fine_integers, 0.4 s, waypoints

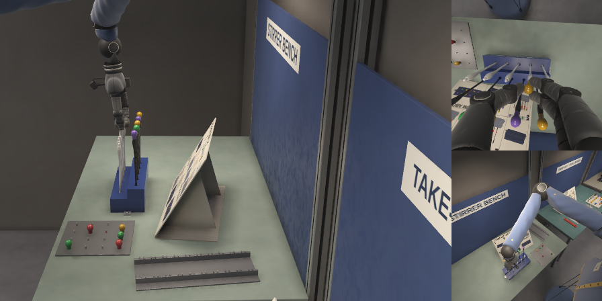R 670 113 250, 10 -8 -99, 30 95 -4, 8, tips 0 -16 176, 15 14 178, -15 15 178. Base. Camera 268 -1819 866, 36 87 -34, 93 -37 3
67045,11304,24959,4528,29936,-899,774,0,-1578,17608,1517,1390,17789,-1517,1504,17794,0,0,0

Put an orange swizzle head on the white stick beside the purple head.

67193,11676,24959,4528,29933,-915,0,0,-1307,17512,1517,1254,17778,-1517,1250,17714,-1,0,-2
